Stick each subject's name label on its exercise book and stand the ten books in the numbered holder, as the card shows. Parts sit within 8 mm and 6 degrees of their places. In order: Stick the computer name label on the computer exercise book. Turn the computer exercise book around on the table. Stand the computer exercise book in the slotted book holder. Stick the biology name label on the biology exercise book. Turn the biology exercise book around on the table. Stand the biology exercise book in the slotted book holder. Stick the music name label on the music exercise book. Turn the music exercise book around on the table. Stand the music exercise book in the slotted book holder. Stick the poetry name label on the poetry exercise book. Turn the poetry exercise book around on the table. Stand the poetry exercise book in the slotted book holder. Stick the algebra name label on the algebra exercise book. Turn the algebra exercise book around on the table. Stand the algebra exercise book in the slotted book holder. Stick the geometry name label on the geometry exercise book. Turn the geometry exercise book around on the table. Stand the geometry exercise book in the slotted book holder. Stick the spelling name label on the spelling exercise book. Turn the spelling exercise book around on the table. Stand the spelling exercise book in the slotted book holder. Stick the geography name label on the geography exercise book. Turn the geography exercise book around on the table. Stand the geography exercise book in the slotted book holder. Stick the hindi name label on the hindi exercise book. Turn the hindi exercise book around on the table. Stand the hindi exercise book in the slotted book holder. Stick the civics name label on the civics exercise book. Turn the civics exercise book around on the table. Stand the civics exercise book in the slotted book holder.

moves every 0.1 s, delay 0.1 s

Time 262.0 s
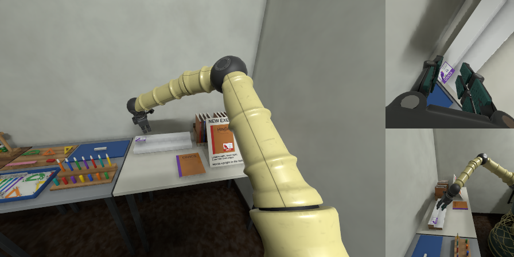C527 R422601451492584553539552424039e530510369 E471528

R465529501486518508500e462535510
R479526504493510504500e476527507
R492516504497504502500e489516504
hold
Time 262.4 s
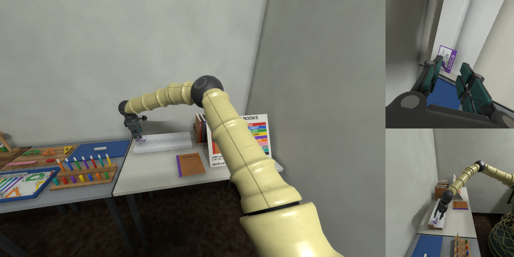C527 R409612451495592539515539409039e514524373 E471528

R500500501
hold
hold
hold
hold
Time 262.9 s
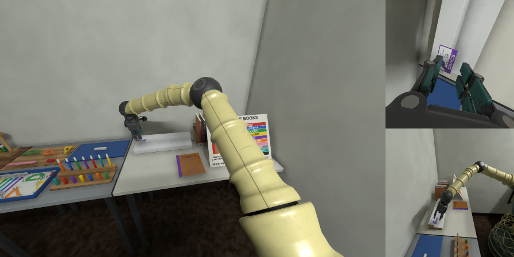C527 R409613452494592538515539409039e513526374 E471528

hold
R501500500
hold
hold
hold
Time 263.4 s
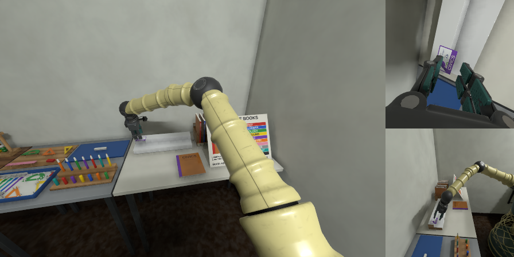C527 R409613452494592538515539409039e513525374 E471528

R499510505
R498521511
R498526513
R498522511e494517505
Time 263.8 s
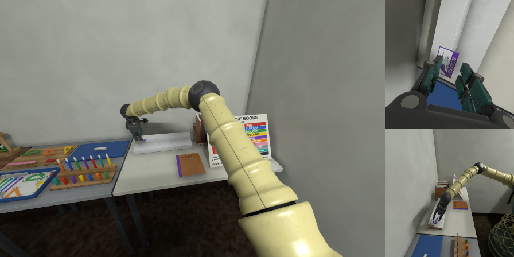C527 R409619455494592538515538409039e511529374 E471528

R499515508e497515505
R499511506
R499506505
R499501505
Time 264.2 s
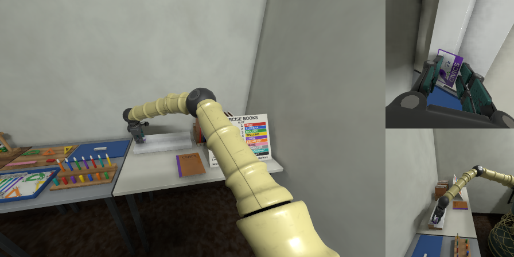C527 R408626459494592538515539409039e509535376 E471528

R499496504500500500500
R499495502498500500500
R500494502492500499500
R500495503487500498500
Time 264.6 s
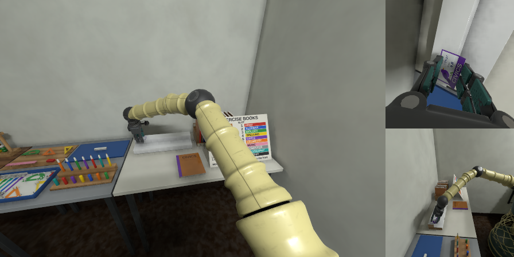C527 R408624460494593536515536408038e508536377 E471528

R499497502490500498500
hold
hold
R500499499500500500476
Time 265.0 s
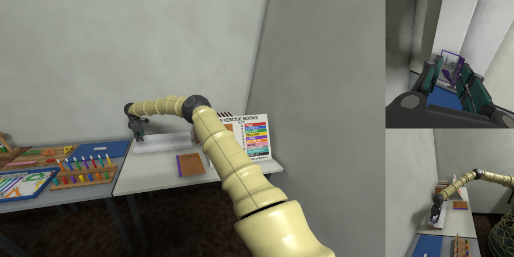C527 R408623461496597524516525404039e505542377 E471528

hold
hold
hold
hold
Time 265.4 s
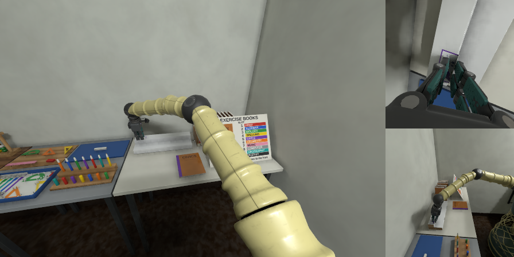C527 R408623461496597524516525404014e505542377 E471528

R500501499493500499500
R500503497487500497485
R500505499486500497500
R499503500488500498500
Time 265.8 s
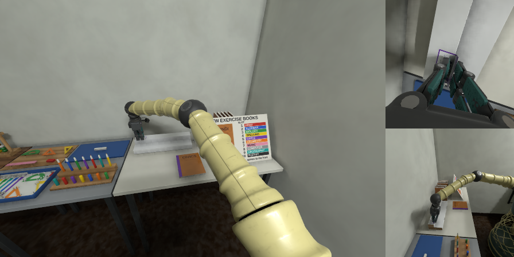C527 R408624460499599512516512402005e501546377 E471528

R500501501493500499500
hold
hold
R501499500500500505500
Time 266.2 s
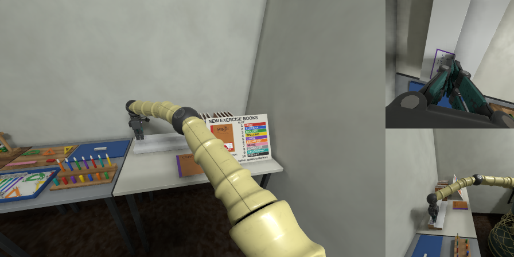C527 R408624460500600503516503401000e494554376 E471528

R502497501498500510500
R503495501498500512500e532497512
R503493500498500511500
R501491499498500509500
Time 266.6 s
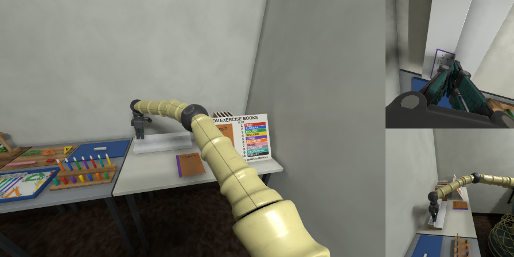C527 R408623460487599502515504401000e503552379 E471528

R501487500499500506500
R500478500500500500500
R499471500501500494500
R498478499
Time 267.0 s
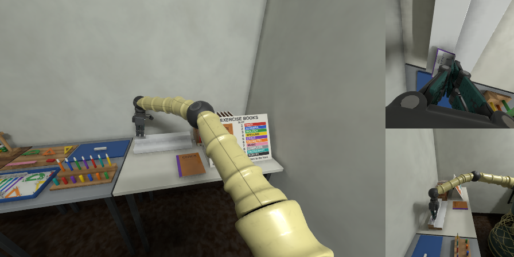C527 R409616461482598500515503401000e509549380 E471528

hold
hold
hold
hold
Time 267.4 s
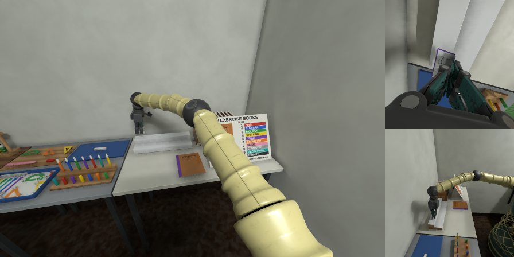C527 R409612461485599501515503401000e505546378 E471528

hold
R499499499
hold
hold
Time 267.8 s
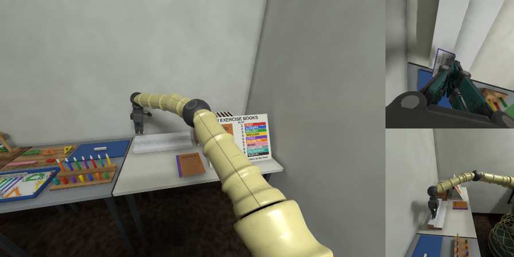C527 R408612460485599501515503401000e505546378 E471528

hold
hold
hold
R508491494
R518482488501500499500e531479504
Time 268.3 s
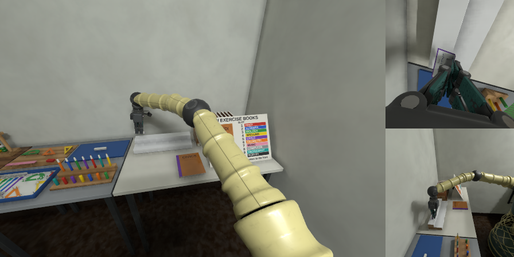C527 R409612460486599501515503401000e505546378 E471528

R533481482
R542489477
R547497475500500500500e564475503
R548500473e562481501
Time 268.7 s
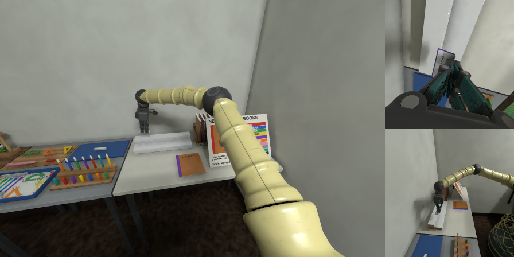C527 R423606452486599503515505401000e524535380 E471528

R549502473e559484498
R549503473500499499500e557486495
R549505472e555489493
R549506472500500499500e554491491
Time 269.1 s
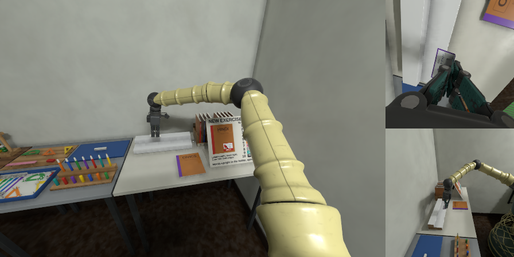C527 R444607440486599505516507402000e551527379 E471528

R549506472501500499500e553493489
R550507472502499498500e552494487
R551507472503498497500e551495485
R551507473504497496500e550497484
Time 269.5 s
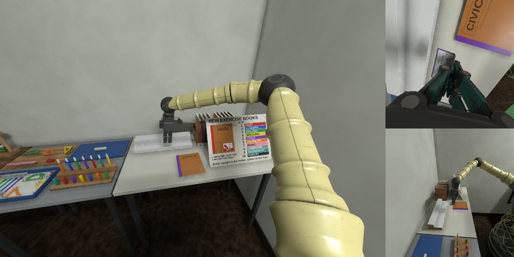C527 R466610427488599508517510402000e575523374 E471528

R551507473506497496500e548498482
R550508473506499496500e547500480
R550509472506501497500e548504479
R549512471506501497500e549510479
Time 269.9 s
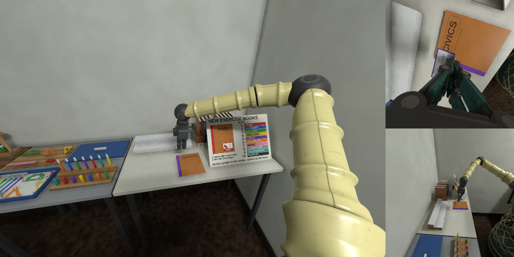C527 R487614415492598517520518404000e597523365 E471528

R545518474506501498500e545515481
R538525478507502499500e537518484
R524527485506502499500e522516492
R511524492505501499500
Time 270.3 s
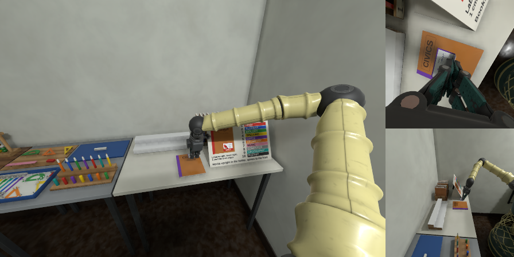C527 R505623405494596527518528406000e617529357 E471528

R503515497
R500504499501500500500
R500499499
hold
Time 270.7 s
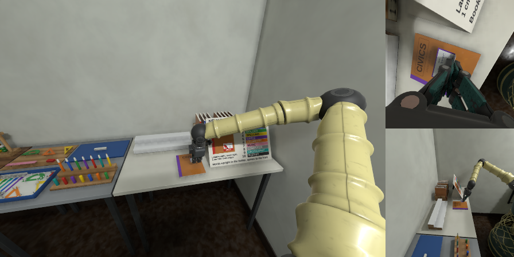C527 R507628403494595530518531407000e619532356 E471528

hold
hold
R500500501
R500500502
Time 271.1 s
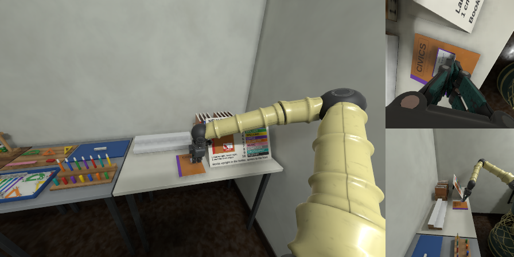C527 R507628403494595530518531407000e619532356 E471528

hold
hold
hold
R499506497502500500500
R499512494503500501500
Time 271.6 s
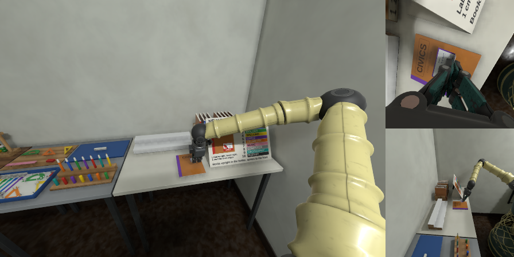C527 R507628404494595530518531407000e619532356 E471528

R500513492499500500500
R502510490493500499500
R502510491487500497500
R502510493484500496500
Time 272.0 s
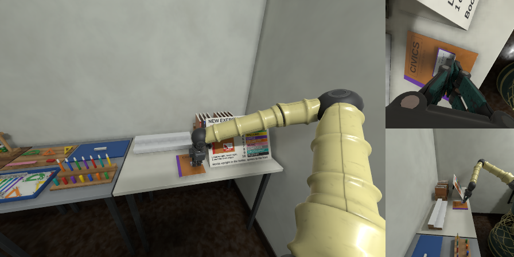C527 R507633401494596528518529406000e618533357 E471528

R500511496483500496500e488503510
R500511498484500497500
R500510500488500498500
R500507500492500499500
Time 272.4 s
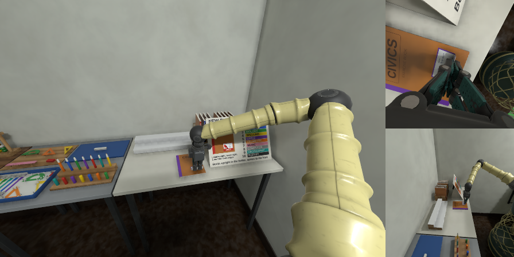C527 R508638399500600504519504402000e613534361 E471528

R500506499495500499500
R500507500498500499508
hold
hold
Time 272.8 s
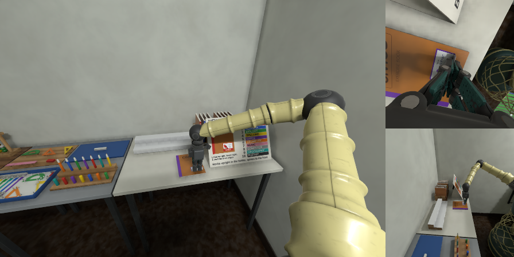C527 R508639399500600496519496402001e611534363 E471528

hold
R500499499
R500494500500500500540
R500487502502500500540
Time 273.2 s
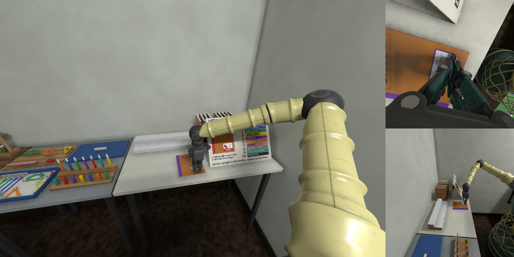C527 R508639399501600496519496402004e611534363 E471528

R500483504504500501540
R497488510503500501540e500498499
R494495517501500500540e492499505
R494504521500500499540e488500508
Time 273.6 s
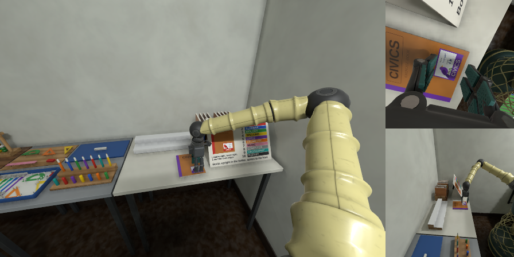C527 R507634401500600500519500402069e612532362 E471528

R495508520501500500520
R496513515
R497517511
R498518505
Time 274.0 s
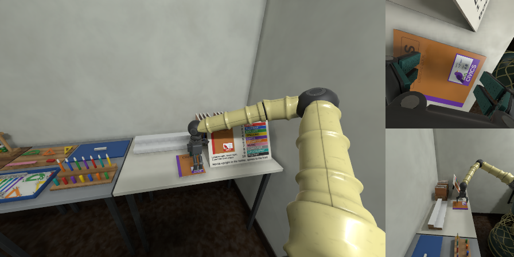C527 R505638410500600500519500402112e607533365 E471528

R499516501500500500500e497507504
R500511499
R501507499500499500500
R501505497500494500500
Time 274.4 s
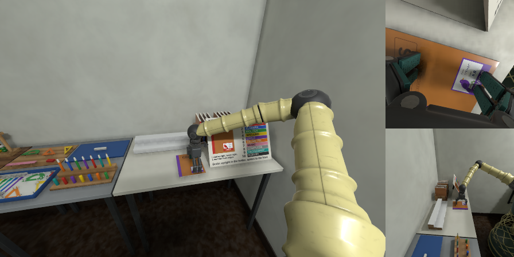C527 R505644411500600500519500402112e604535367 E471528

R500505494500488500500
R499504491500482500500
R498504488500476500500e504505500
R496504487500471500500e503506501
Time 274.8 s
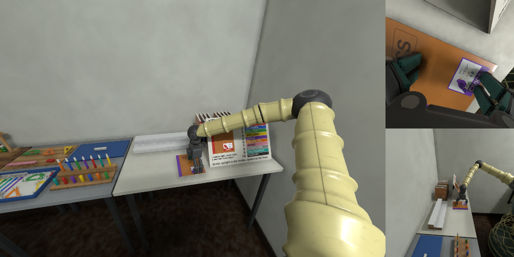C527 R505644409500600500533500406112e605535367 E471528

R495504487499468499500e498505503
R493503488499466499500e497504503
R491504489500466500500e496503503
R489504490500467500500e492502505
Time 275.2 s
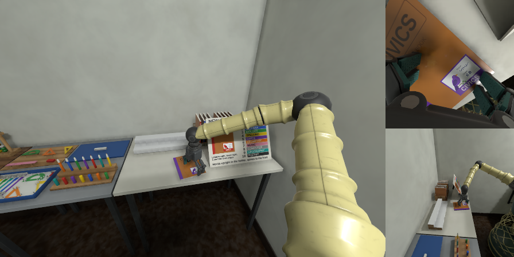C527 R502644404500600500572500430112e606537367 E471528

R487504492500467499500e490502506
R485504493499467500500e487503507
R483504494499467500500e484502508
R481504495500467500500e481502509
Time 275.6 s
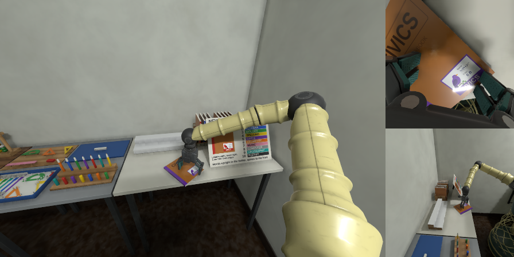C527 R497644401500600500596500472112e602537369 E471528

R479504495500467500500e480502509
R478504495500467500500e480501509
R477505495500467500500e479502509
R477505495500467500500e480503509
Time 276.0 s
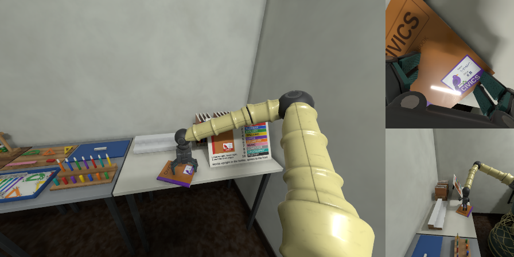C527 R488644399500600500598500521112e594537373 E471528

R477505495500466500500e481502508
R478505496500467500500e481503508
R479505495500468500500e482504507
R481505496500470500500e484504506
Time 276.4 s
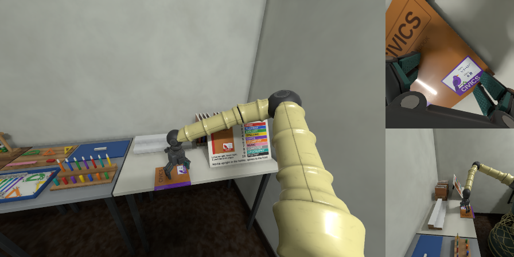C527 R478644397500600500576500564112e586538376 E471528

R484504496500474500500e487503505
R488504497500480500500e490503504
R491505497500486500500e493502503
R495505497500492500500e496502502
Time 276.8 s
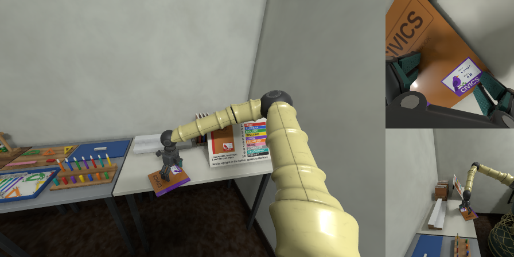C527 R471644396500600500548500588112e580538378 E471528

hold
hold
hold
R499490498501497499500
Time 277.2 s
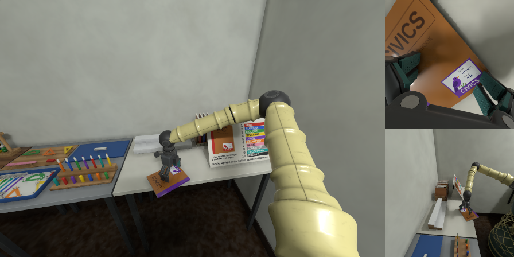C527 R470644395500600501542499591112e579538379 E471528

R497477497503494497487
R494469495510486493500e487476495
R492472492516478489479
R491481491517473486500
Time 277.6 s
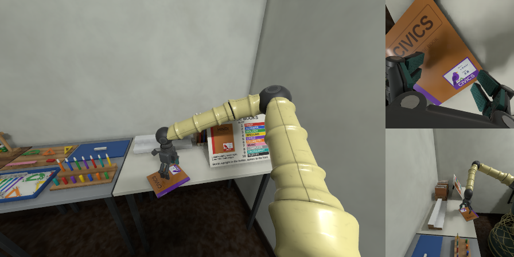C527 R469636394505600508532491594099e576532377 E471528

R491489491515469484491e463473495
R492493490511466482500e464479495
R492494491508465481493e465481495
R492496491505464479500e466482494
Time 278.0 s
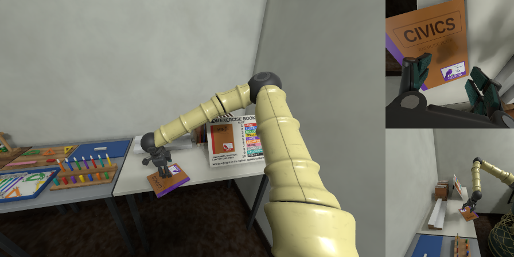C527 R466630390517593534483469593080e562520375 E471528

R492497491503464478493e466483493
R492497491501464476500e465484492
R491497489499465474494e462485491
R489498485497468471500e456486490
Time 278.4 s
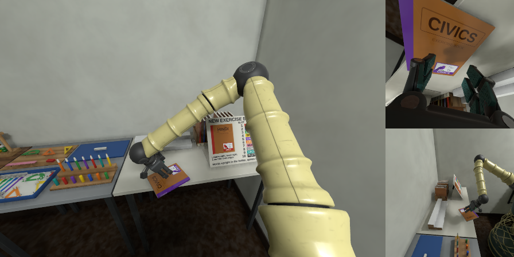C527 R462629387523584550428480567067e547513372 E471528

R488498482496471469493e451488488
R487498479493474468500e447490486
R486499477491477467494e444494485
R483499473489481466500e441500485
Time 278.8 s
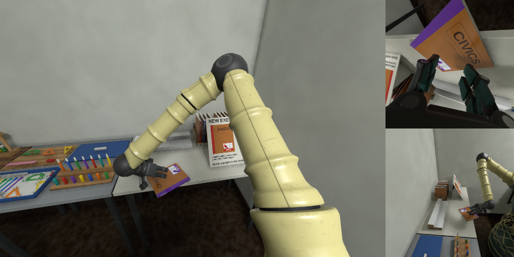C527 R457628379535574557407523527053e527507367 E471528

R481500470487484465494e439506484
R482502469486487465500e440512485
R484504470486490466500e441518485
R487510474488492467500e441525485
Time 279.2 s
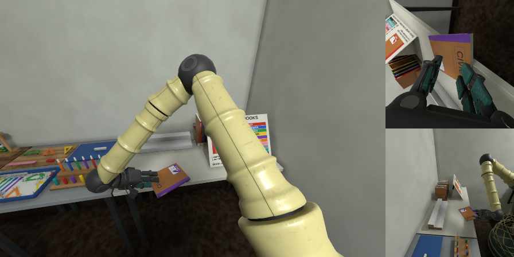C527 R450628367556561555428570496041e501509360 E471528

R490515479491494468495
R494519487497497475500e446523478
R498518494501499484500e455514474
R500510498502500492500e474506482
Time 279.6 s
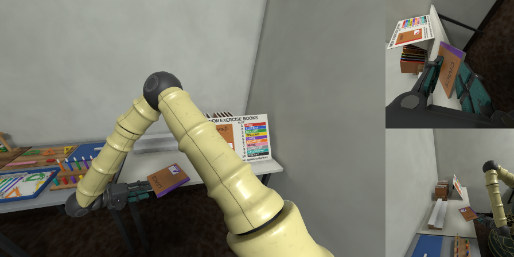C527 R445634358575539554467592480036e476520353 E471528

R501503500
hold
hold
R503508502503500496500e484503488
